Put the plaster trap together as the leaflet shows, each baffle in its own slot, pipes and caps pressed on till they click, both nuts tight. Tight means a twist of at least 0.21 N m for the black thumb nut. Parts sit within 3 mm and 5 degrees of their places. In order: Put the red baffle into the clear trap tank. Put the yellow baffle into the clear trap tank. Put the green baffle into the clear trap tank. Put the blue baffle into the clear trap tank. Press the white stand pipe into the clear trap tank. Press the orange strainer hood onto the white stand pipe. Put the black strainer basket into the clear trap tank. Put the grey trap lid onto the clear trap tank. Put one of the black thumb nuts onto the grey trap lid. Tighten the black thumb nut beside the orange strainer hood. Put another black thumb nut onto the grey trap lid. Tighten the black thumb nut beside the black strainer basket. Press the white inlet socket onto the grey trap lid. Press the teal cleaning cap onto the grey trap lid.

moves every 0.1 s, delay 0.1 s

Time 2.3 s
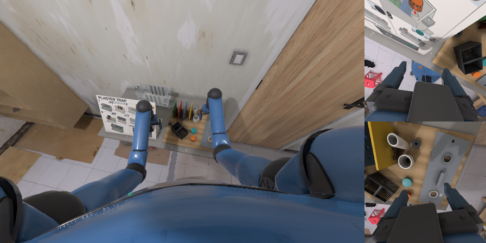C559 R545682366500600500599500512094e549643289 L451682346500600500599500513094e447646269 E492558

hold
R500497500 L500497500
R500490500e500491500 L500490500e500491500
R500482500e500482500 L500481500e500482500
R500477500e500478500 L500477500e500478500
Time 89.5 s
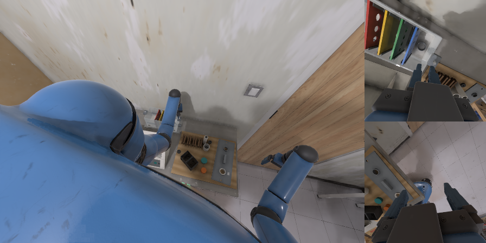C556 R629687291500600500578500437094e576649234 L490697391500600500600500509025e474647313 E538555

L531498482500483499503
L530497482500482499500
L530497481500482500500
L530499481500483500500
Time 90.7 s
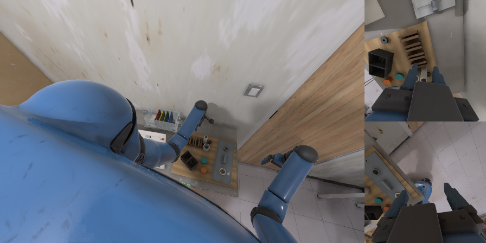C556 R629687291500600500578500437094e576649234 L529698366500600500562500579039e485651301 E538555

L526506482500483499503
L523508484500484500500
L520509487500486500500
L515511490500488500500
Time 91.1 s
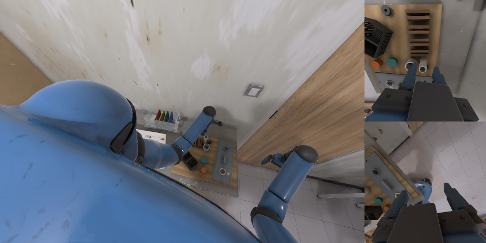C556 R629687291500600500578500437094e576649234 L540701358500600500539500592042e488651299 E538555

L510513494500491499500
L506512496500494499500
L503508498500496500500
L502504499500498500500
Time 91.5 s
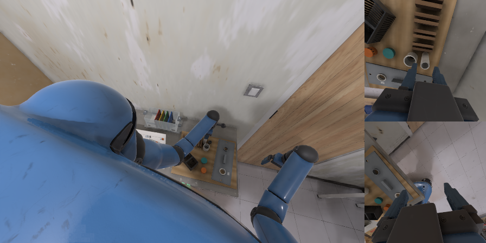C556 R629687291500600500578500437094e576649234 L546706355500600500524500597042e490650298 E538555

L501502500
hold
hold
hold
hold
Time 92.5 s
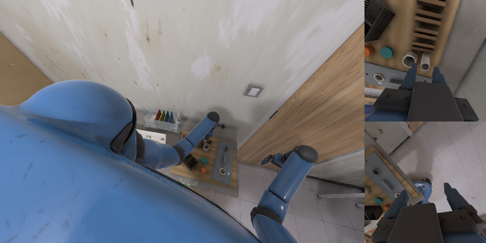C556 R629687291500600500578500437094e576649234 L546709355500600500523500597042e490650298 E538555

L500505500
L500505500
L500505500
L500505500500500500503
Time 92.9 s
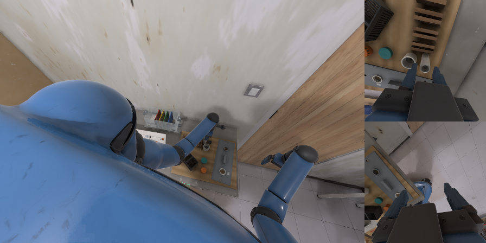C556 R629687291500600500578500437094e576649234 L546711355500600500523500597042e490650298 E538555

L500505500
L500505500
L500505500500500500495
L499505500
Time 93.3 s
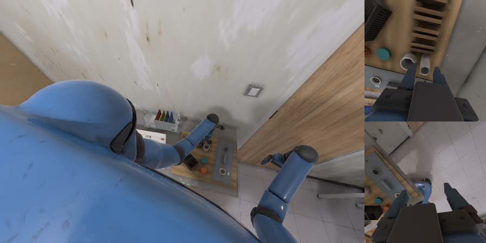C556 R629687291500600500578500437094e576649234 L546714355500600500523500597045e491650298 E538555

L499505500500500500494
L500505499
L500505500
L500506500
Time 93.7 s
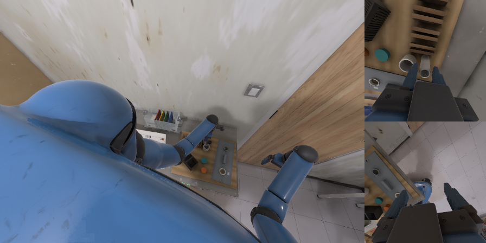C556 R629687291500600500578500437094e576649234 L546716355500600500523500597039e491650298 E538555

L500505500
L500505500
L500505500
L500505500
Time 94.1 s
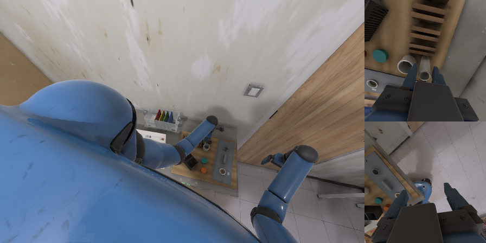C556 R629687291500600500578500437094e576649234 L546719355500600500523500597039e491650299 E538555

L500504500
hold
L500501500
L500500500500500500461
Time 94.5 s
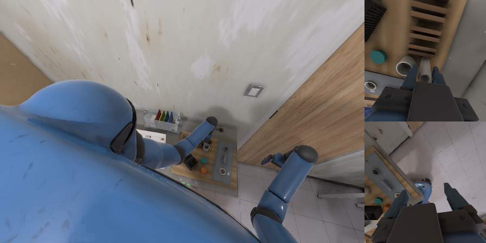C556 R629687291500600500578500437094e576649234 L546720355500600500523500597039e491650299 E538555

hold
hold
hold
hold
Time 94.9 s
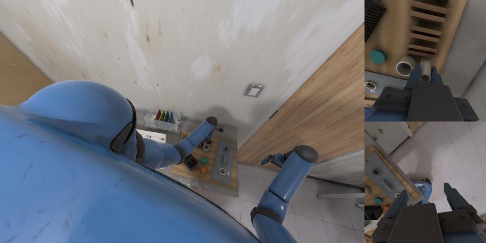C556 R629687291500600500578500437094e576649234 L546721355500600500523500597027e491650299 E538555

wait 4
L500499500
L500496500
L499491500
L499487500
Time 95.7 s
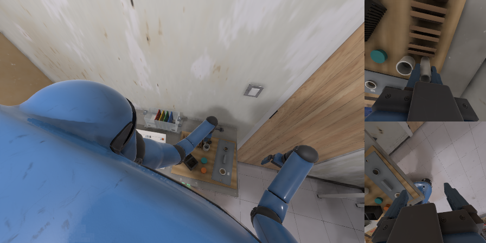C556 R629687291500600500578500437094e576649234 L546719355500600500523500597027e491650299 E538555

L499482501
L497478504
L494477508
L492475514
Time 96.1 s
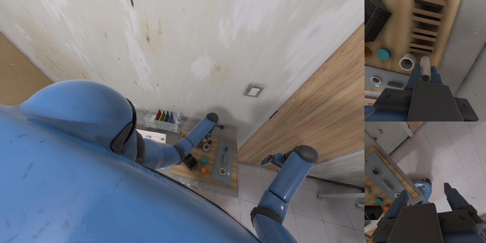C556 R629687291500600500578500437094e576649234 L545710357500600500523500597027e490650299 E538555

L490474519500500500500
L488473523
L487473524
L485473525
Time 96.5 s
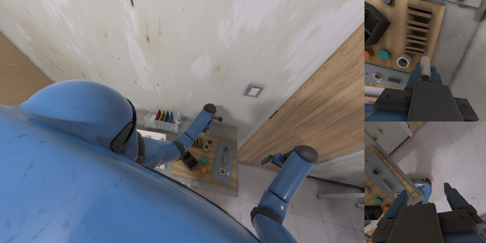C556 R629687291500600500578500437094e576649234 L540699365500600500523500597027e490649303 E538555

L485473525
L484474524
L483477522
L479481520
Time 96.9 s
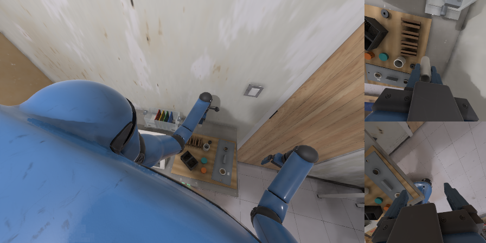C556 R629687291500600500578500437094e576649234 L533688376500600500523500597027e491645310 E538555

L474485519
L470490517
L466494515
L464497515
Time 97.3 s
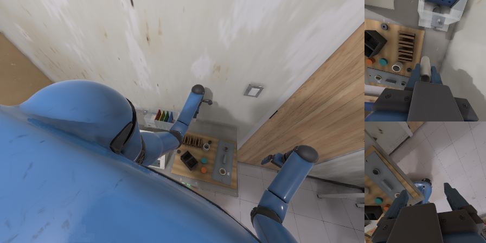C556 R629687291500600500578500437094e576649234 L521682385500600500523500597027e487643316 E538555

L464497515
L465497514
L466498513
L467499511
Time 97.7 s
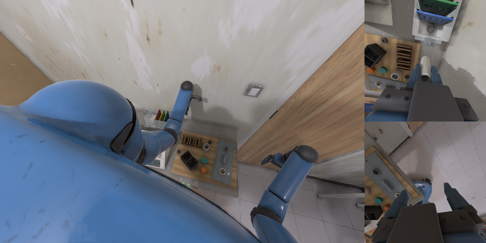C556 R629687291500600500578500437094e576649234 L504681392500600500523500597027e480643319 E538555

L469500509
L471500507
L472501507
L475503506
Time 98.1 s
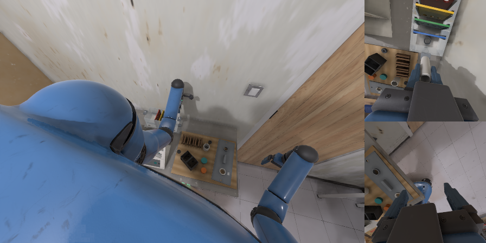C556 R629687291500600500578500437094e576649234 L490681396500600500523500597027e475643321 E538555

L480505505
L486509504
L490513502
L495515501
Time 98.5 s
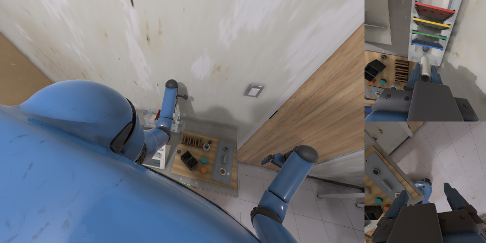C556 R629687291500600500578500437094e576649234 L484684398500600500523500597027e473643321 E538555

L497517500
L498518500
L499518500
L500518500
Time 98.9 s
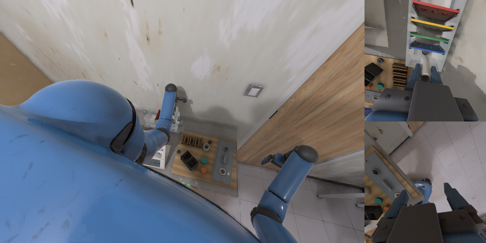C556 R629687291500600500578500437094e576649234 L483692398500600499523501597027e472644320 E538555

L500519500
L500519500
L500518500
L500519500
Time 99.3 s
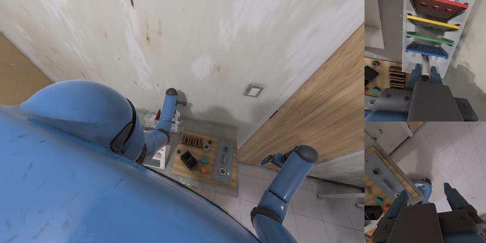C556 R629687291500600500578500437094e576649234 L483701398500600499523501597027e472644319 E538555

L499519500
L499518500
L500515500
L500512500
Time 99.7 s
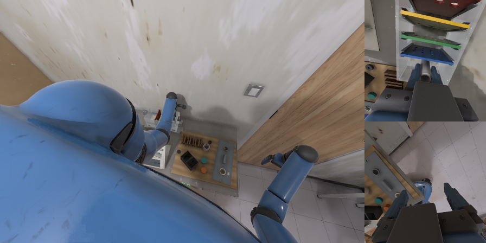C556 R629687291500600500578500437094e576649234 L482710398500600499523500597027e471644320 E538555

L500508500
L500504499
hold
hold
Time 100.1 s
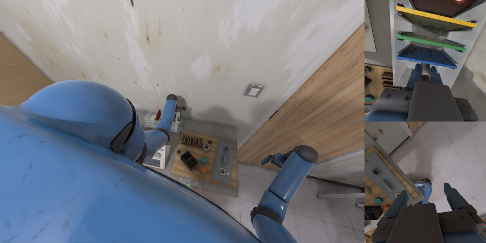C556 R629687291500600500578500437094e576649234 L483713398500600500523500597027e472644320 E538555

hold
L500500500
L500501500
L500502500
L500503499
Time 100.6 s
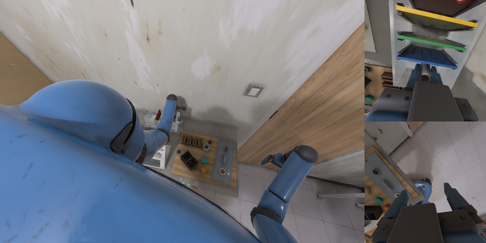C556 R629687291500600500578500437094e576649234 L483713398500600500523500597027e472644320 E538555

L499503499
L499504499
L500504500
L500503501
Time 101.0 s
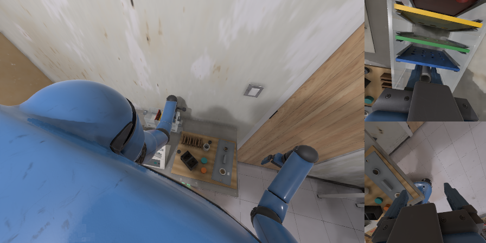C556 R629687291500600500578500437094e576649234 L482715398500600500523500597027e472644320 E538555

L500503500
L500504499
L500504499
L500504500
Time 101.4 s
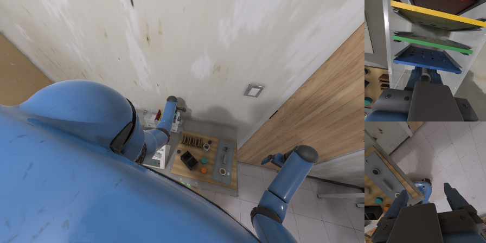C556 R629687291500600500578500437094e576649234 L482717398500600500523500597027e472644320 E538555

L500504500
L500504500
L500504500
L500504500
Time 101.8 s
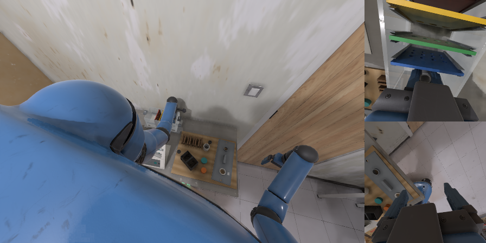C556 R629687291500600500578500437094e576649234 L483719398500600500523500597027e472643321 E538555

L500503499
L499502499
L499502500500500500500
hold
L500500500
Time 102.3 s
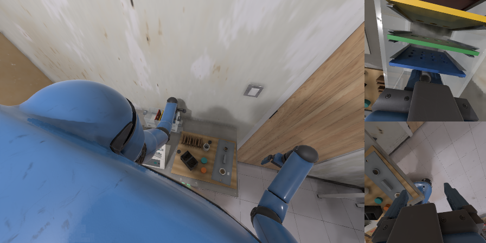C556 R629687291500600500578500437094e576649234 L483720398500600500523500597027e472643321 E538555

L499500500
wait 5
L499499500
hold
L499498500
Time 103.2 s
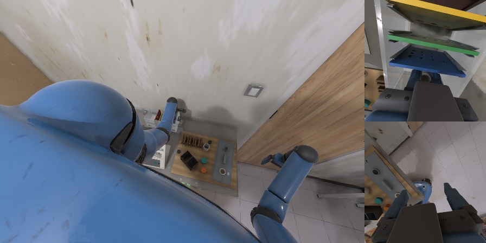C556 R629687291500600500578500437094e576649234 L483720398500600500523500597027e472643321 E538555

hold
hold
hold
hold
hold
L500499499
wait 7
L500499499500500500514
L500499499500500500511
hold
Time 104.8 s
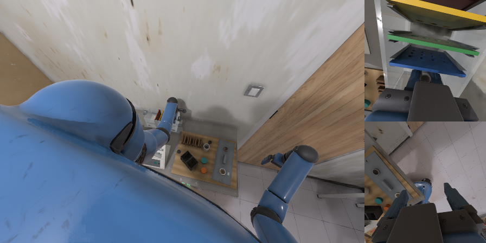C556 R629687291500600500578500437094e576649234 L483720398500600500523500597027e472643320 E538555

hold
hold
hold
L500500501
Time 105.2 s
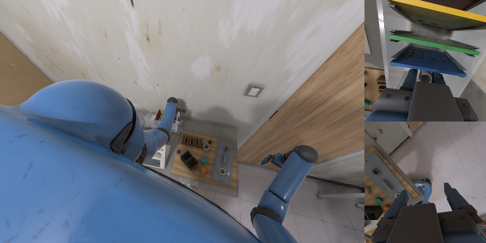C556 R629687291500600500578500437094e576649234 L483720398500600500523500597038e472644321 E538555

L499499501
L499497500
L499494500
L499490500
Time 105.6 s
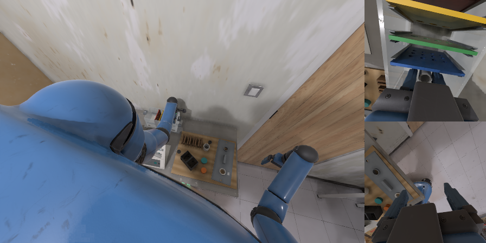C556 R629687291500600500578500437094e576649234 L483719398500600500523500597038e472643320 E538555

L500484500
L500480499
L500477499
L500476499
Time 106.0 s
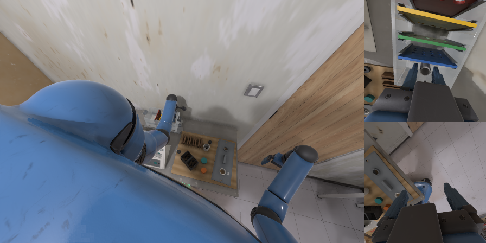C556 R629687291500600500578500437094e576649234 L483711398500600500523500597038e472644319 E538555

L501476498
L503478496500500500504
L509482491
L516486484499500500503
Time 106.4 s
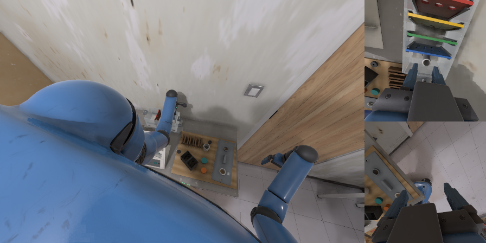C556 R629687291500600500578500437094e576649234 L484700395500600501523499597042e472646317 E538555

L523491476
L528495470500500500500
L530497467
L531498466500500500504
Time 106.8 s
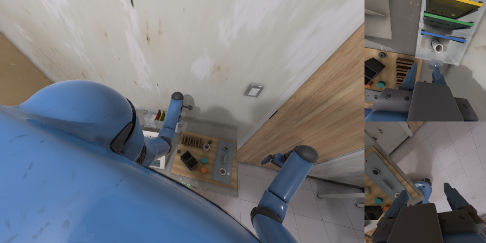C556 R629687291500600500578500437094e576649234 L494698385500600500523500597041e474649310 E538555

L530499465
L529501464499500500505
L527503464
L524505463
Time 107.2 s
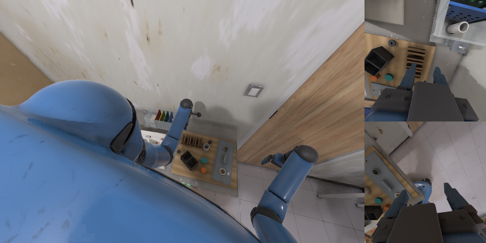C556 R629687291500600500578500437094e576649234 L508698369500600500523500597046e476653299 E538555

L521507461500500499500
L519508459
L518510459
L518511459499500500505
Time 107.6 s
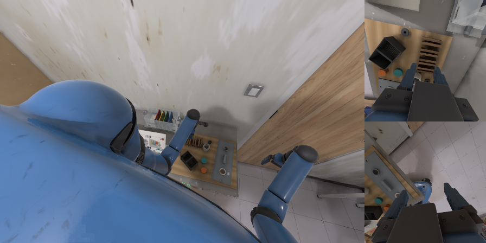C556 R629687291500600500578500437094e576649234 L517701351500600501523499597046e474656287 E538555

L518511459
L518511459500500499503
L518511458
L518510458
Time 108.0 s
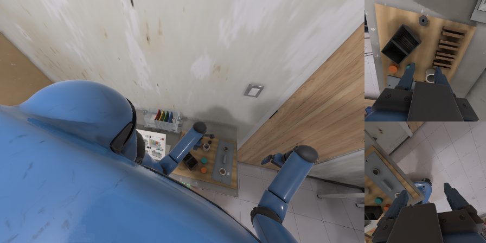C556 R629687291500600500578500437094e576649234 L525706333500600501523499597051e470658277 E538555

L517510459
L516511462
L514513467
L511516470
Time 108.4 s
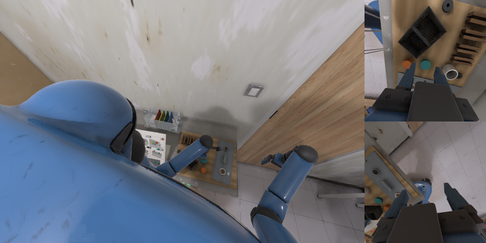C556 R629687291500600500578500437094e576649234 L532711315500600501523499597049e465658272 E538555

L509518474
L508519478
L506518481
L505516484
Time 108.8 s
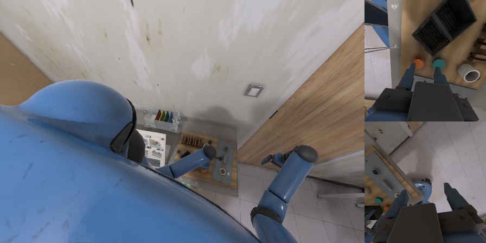C556 R629687291500600500578500437094e576649234 L536719304500600501523499597049e463658271 E538555

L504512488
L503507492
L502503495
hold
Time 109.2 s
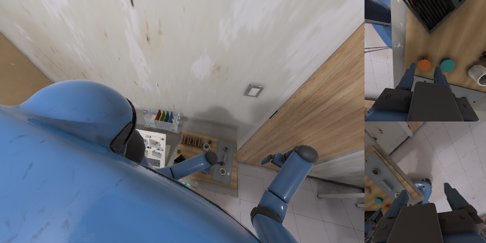C556 R629687291500600500578500437094e576649234 L538724299501600500523499597049e463658271 E538555

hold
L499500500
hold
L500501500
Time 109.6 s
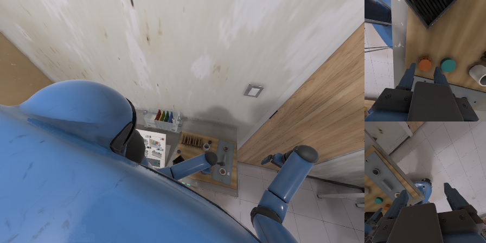C556 R629687291500600500578500437094e576649234 L538724299501600500523500597049e463658271 E538555

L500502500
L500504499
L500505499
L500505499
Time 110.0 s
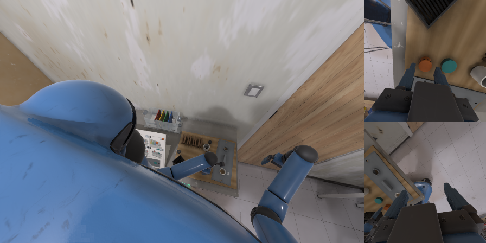C556 R629687291500600500578500437094e576649234 L538725299501600500523500597049e463658271 E538555

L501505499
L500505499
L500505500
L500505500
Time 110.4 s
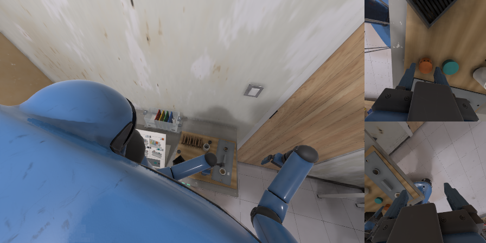C556 R629687291500600500578500437094e576649234 L538728298501600500523500597049e463658271 E538555

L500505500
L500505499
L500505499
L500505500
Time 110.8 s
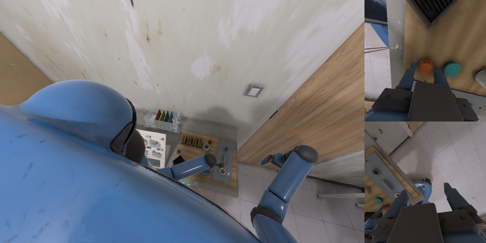C556 R629687291500600500578500437094e576649234 L538730298501600500523500597049e464658271 E538555

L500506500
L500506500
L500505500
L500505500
